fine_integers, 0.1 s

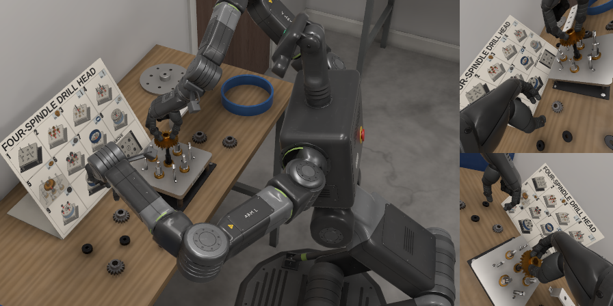R 439 70 176, 1 -1 -100, 98 20 1, 17, tips 15 31 124, 23 61 125, 6 65 125, -10 43 56, -22 42 51. L 518 260 142, 0 0 -100, -57 82 0, 34, tips 15 -22 124, 24 -71 125, 6 -71 125, -10 -40 66, -21 -39 60. Camera -45 1357 1391, 17 -71 -68, -97 -23 0
43883,6951,17579,19782,24280,-1,1678,1515,3092,12389,2342,6058,12517,613,6483,12505,-1039,4266,5600,-2165,4156,5124,51835,26010,14199,9391,-29925,18,3406,1488,-2223,12433,2372,-7135,12524,647,-7124,12546,-983,-4040,6572,-2143,-3923,5962

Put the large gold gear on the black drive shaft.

43900,6876,17269,19756,24247,10,215,1724,5145,11680,2214,5119,12226,587,5303,11970,-1015,4235,5607,-2089,4092,5158,51811,26002,14217,9392,-29929,7,3432,1471,-2221,12436,2419,-7153,12556,643,-7161,12551,-985,-4060,6538,-2125,-3939,5940
